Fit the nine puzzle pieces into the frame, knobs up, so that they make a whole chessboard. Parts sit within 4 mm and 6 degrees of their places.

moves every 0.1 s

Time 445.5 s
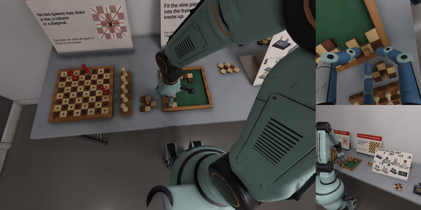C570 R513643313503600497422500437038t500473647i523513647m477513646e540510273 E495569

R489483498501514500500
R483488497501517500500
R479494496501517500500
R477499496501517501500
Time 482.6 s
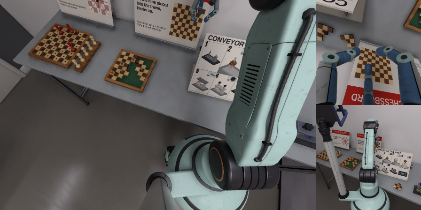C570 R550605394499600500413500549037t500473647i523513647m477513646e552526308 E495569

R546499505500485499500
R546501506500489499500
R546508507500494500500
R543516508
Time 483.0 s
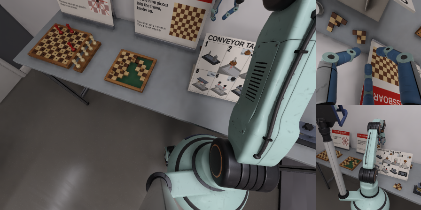C570 R570605397499600500406499534037t500473647i523513647m477513646e560529312 E495569

R532529511
R519539514
R509545515
R504546514
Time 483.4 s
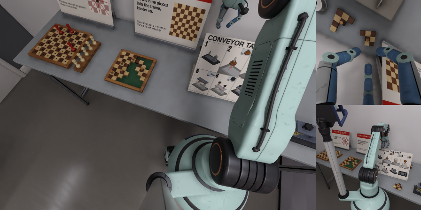C570 R580621402499600499406499534037t500473647i523513647m477513646e565539319 E495569

R501544511
R500542509
R499538507
R499535506
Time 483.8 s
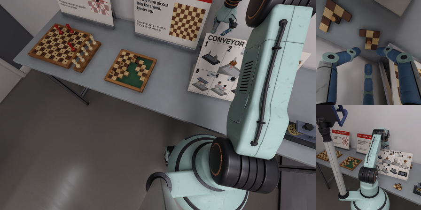C570 R580639406499600499406500534037t500473647i523513647m477513646e566549326 E495569

R499532504
R499530503
R499525502
R500521501
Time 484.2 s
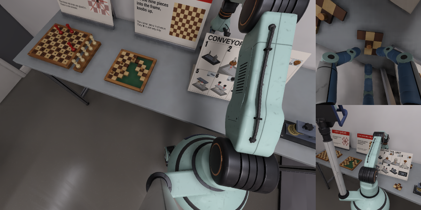C570 R579652408499600499406500534037t500473647i523513647m477513646e566556329 E495569

R500517500
R500513500
R499508501
R499505501
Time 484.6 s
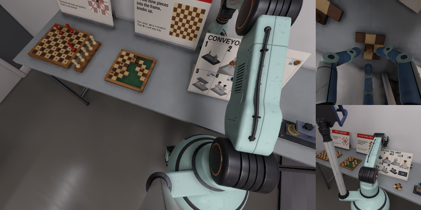C570 R579658408499600499406500534037t500473647i523513647m477513646e567559330 E495569

R500502501
hold
hold
R500502500
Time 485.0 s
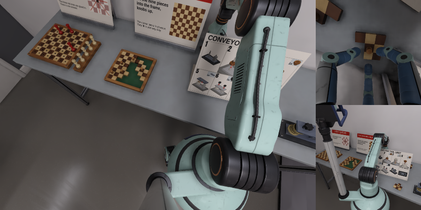C570 R579658408499600500406500534037t500473647i523513647m477513646e567559331 E495569

R499505501
R498509501
R498513501
R499514501
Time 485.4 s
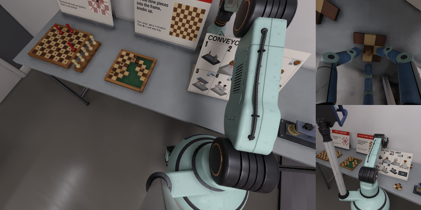C570 R579662409499600499406500534037t500473647i523513647m477513646e567562332 E495569

R500513501
R500510500
R500508500
hold
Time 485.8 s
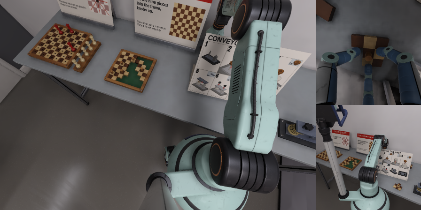C570 R579667409499600500406500534037t500473647i523513647m477513646e567565333 E495569

R500501500
hold
hold
Rt500506500i495497500m503498501
hold
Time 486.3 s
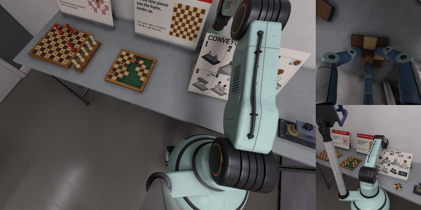C570 R579667409499600500406500534036t500474647i522513647m477513646e567565333 E495569

Rt500506499m504498500
Rt500506500i495497500m505497500
Rt500505500i495497500m505497500
Rt500505500i495497500m505497500
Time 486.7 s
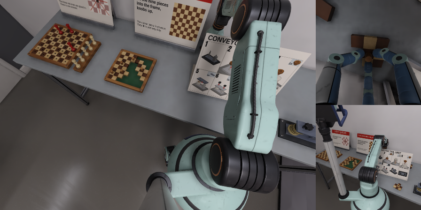C570 R579667409499600500406500534020t500483647i516509647m483510647e567565333 E495569

Rt500505500i495497500m505497500
Rt500505500i495497500m505497500
Rt500505500i495497500m505497500
Rt500501499i498499499m505497499
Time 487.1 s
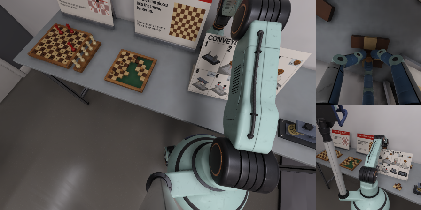C570 R579667409499600500406500534012t500487647i512507648m487507648e567565333 E495569

Rt500504497i494496496m506497496
Rt500508495i488493492m511494493
Rt500511495i486492492m512493493
Rt500508497i489494494m509495495
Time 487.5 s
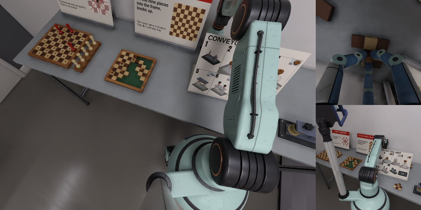C570 R579667409499600500406500534010t500488646i511506647m488507646e567565333 E495569

hold
hold
R500499500m510495495
R500497500
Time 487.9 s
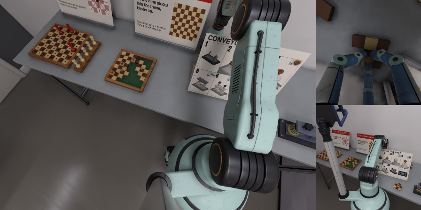C570 R579667409499600500406500534010t500488647i511507647m488507647e567565333 E495569

R500494500
R500491500
R500488500
R500486500
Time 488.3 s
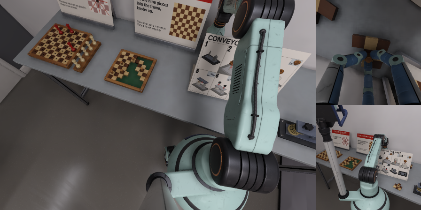C570 R579662409499600500406500534010t500488647i511507647m488507647e566562332 E495569

R501483499
R502480497
R503476495
R503474494
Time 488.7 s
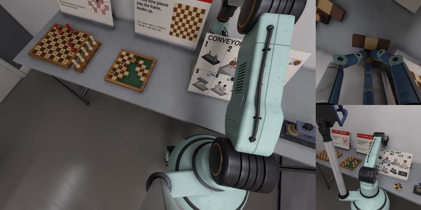C570 R580653407500600500406500534010t500488647i511507647m488507647e567557329 E495569

R505471493i491493495
R507468492
R506465491
R504462492
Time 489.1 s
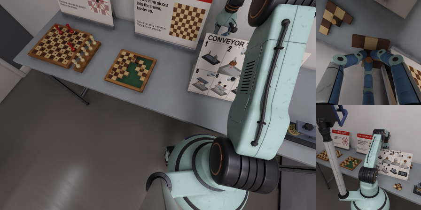C570 R582639404499600500406499534010t500488647i511506647m488507646e567547325 E495569

R502458493
R500456494
R497454495t500508496i489493494
R496454495t500509495m511494494
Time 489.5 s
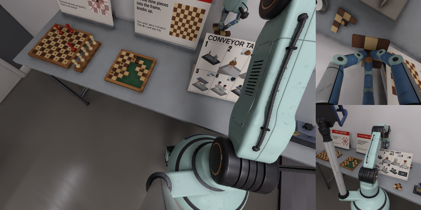C570 R582622402500600500406500534010t500488647i511506647m488507646e566539319 E495569

R495453495i488492493
R493452496t500510495m512493493
R489455496499501500500i486491492m514493492
R483458495499502500500
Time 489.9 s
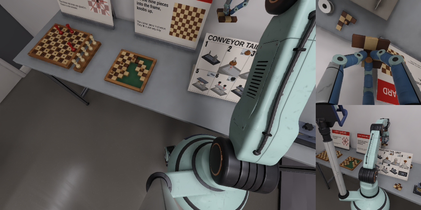C570 R578600399500600500406500535009t500488646i511506647m488507646e564533314 E495569

R473467491500503500500
R462477488500504500500t500511495
R455489486499504500500
R453497486499504500500
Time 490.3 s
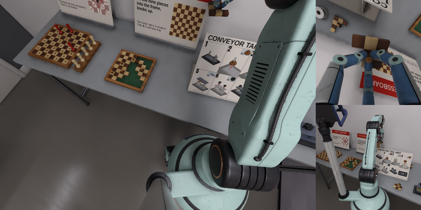C570 R564591395500600500408500539009t500488646i511506647m488507646e557526308 E495569

R453502487500504500500
R454502487500504501500
R453502486500504501500
R451502486500504501500
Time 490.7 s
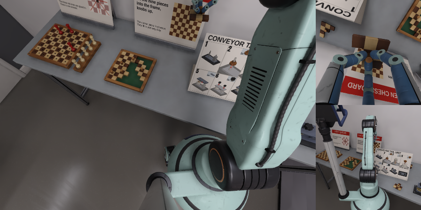C570 R543592389500600500411500545009t500489646i511506647m488507646e549521302 E495569

R452503486500504500500
R454506486499504500500
R455511487499503501500
R456517490500503501500
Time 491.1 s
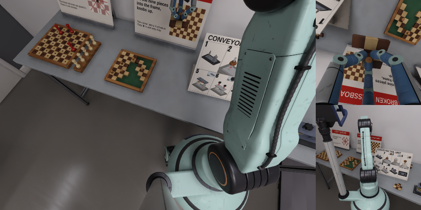C570 R521596382500600499414500550009t500489646i511506647m488507646e542519299 E495569

R459525491500504501500
R462530492500504501500
R463533493500504501500
R463534495500504500500
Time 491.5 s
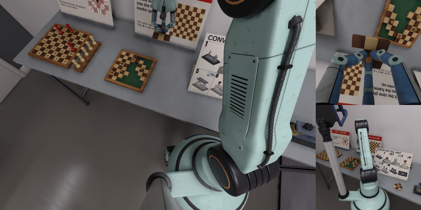C570 R504609378500600499417500556009t500489646i511506647m488507646e535522300 E495569

R464534496500504500500
R466533496500504501500
R467533495500504501500
R466534495500504501500
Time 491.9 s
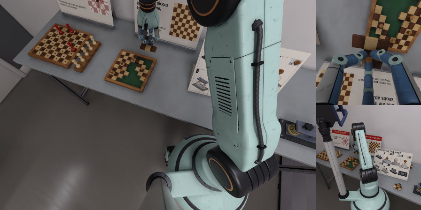C570 R489624376500600499421500561009t500489646i511506647m488507646e527528304 E495569

R466533495500503500500
R468530496501503500500
R470529497
R473528497
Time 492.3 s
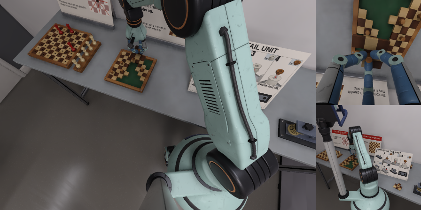C570 R475638374500600499423501563009t500489646i511506647m488507646e518536308 E495569

R477527497500500501500
R480526497
R483525498
R487524499
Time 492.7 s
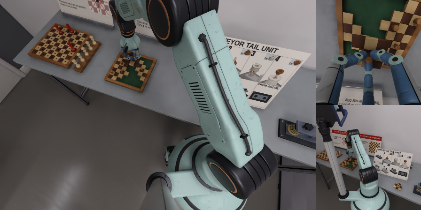C570 R468648373500600499423500564009t500489646i511506647m488507646e511544311 E495569

R492523499
R496520499
R498517499i486490491m513492492
R499515499
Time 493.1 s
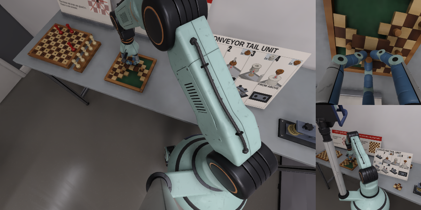C570 R465657373499600499423500563009t500489646i511506647m488507646e509549313 E495569

R499512500
R499510500
R500506500t500507496i490493494m509495495
R500503500
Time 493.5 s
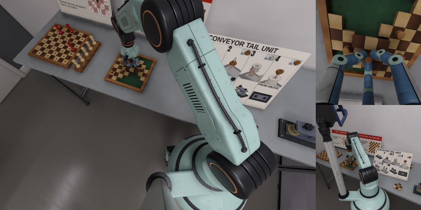C570 R465661373499600499423500563009t500488646i511506647m488507646e508551314 E495569

hold
hold
hold
R500501500500500501500
R499502500
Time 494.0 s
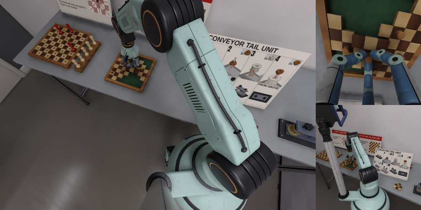C570 R465662373498600499423499564010t500488646i511506647m488507646e508551314 E495569

R499502499499500502500
R499502499
hold
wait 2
R500501500
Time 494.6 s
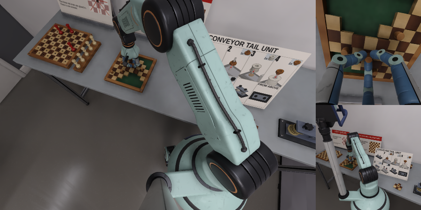C570 R464662373497600499423499563010t500488646i511506647m488507646e508551314 E495569

hold
R499502500
hold
R500502500
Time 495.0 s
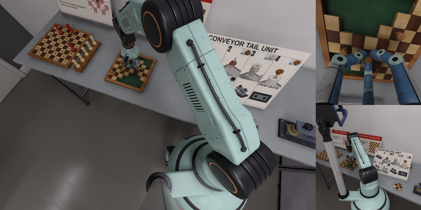C570 R464663372497600498423499564010t500488646i511506647m488507646e508552315 E495569

R500502500
hold
hold
Ri490494494m508495496
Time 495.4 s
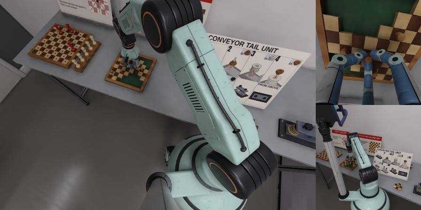C570 R464664372497600499423499564010t500488646i511506647m488507646e508552315 E495569

hold
hold
R501502500
R501504500
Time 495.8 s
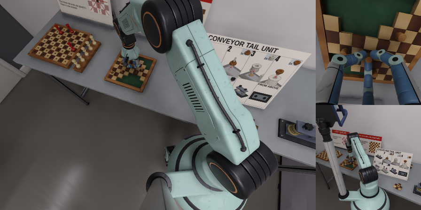C570 R464664373497600499423499563010t500488646i511506647m488507646e508552315 E495569

R501505501
R500504501
hold
hold
R500500500
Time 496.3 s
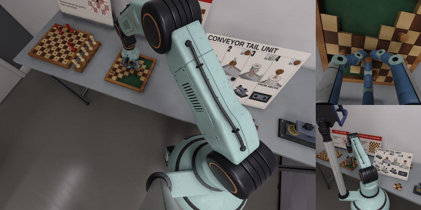C570 R464666373497600499423499563010t500488646i511506647m488507646e508553315 E495569

hold
Rt500506498i492495496m507496497
Rt500502499i497498499m502499499
Rt500499500i501501500m499501500
Rt500497500i503502500m497502500
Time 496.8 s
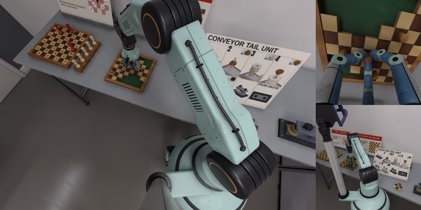C570 R464666373497600499423499563012t500487647i512507647m487507647e508553315 E495569

Rt500495500i504502500m496502500
Rt500491499i508505499m493504499
Rt500493500i506504500m495503500
Rm497502500
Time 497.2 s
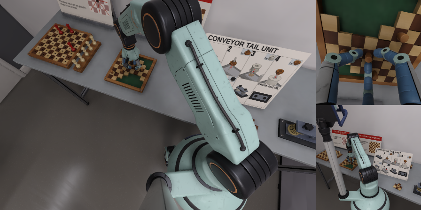C570 R464665373497600499423499563026t500479646i518510647m481510646e508553315 E495569

Ri501501500
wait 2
R500499500t500496500i504502500m496502500
R500496500
R500493500t500496500m497502500
R500490500
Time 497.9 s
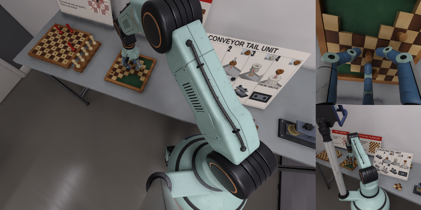C570 R464664373497600499423499564036t500474647i522513647m477513646e508552315 E495569

R500486500
R500483500
R500479500
R501476500
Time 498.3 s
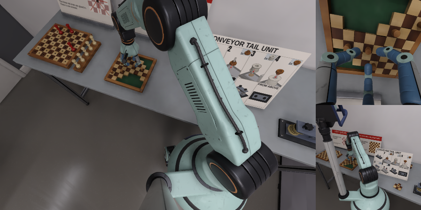C570 R464657373497600499423498564037t500473647i523513647m477513647e509548313 E495569

R505473500
R510471500
R518470500499502500500
R525470501499506500500
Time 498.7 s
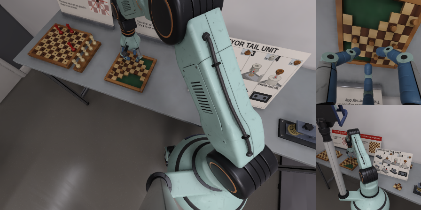C570 R469644373497600499423498564037t500473647i523513647m477513647e514541310 E495569

R531468502500510500500
R535467502500513499500
R538467502499515499500
R540468502499516499500
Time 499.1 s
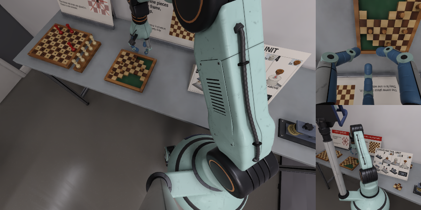C570 R483630374497600499437499577037t500473647i523513647m477513647e523530306 E495569

R540466502500516499500
R540464501500516499500
R541464501499516499500
R542464502499516499500
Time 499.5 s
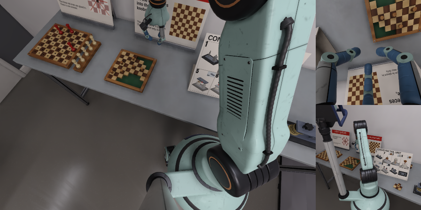C570 R501615375497600500457499590037t500473647i523513647m477513647e534522300 E495569

R542465503499516499500
R542466503500516499500
R543469502500516499500
R545474502500516499500
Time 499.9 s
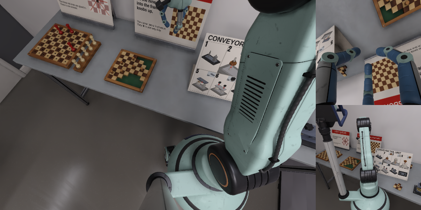C570 R520600376497600500480499598037t500473647i523513647m477513647e542516294 E495569

R548481503499516499500
R551488504499516499500
R553494505500516499500
R554497505500517499500
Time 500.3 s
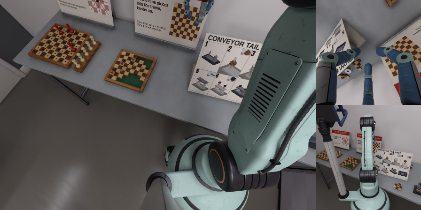C570 R538595377498600500501500600037t500473647i523513647m477513647e550514293 E495569

R556499505500517499500
R557500507500516499500
R557500507500516499500
R556500507500515499500
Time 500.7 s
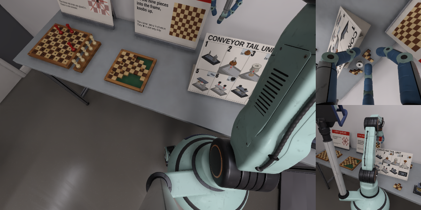C570 R566594381498600500529500596037t500473647i523513647m477513647e558516295 E495569

R554500507500512499500
R553502508500509499500
R549512510
R544524511
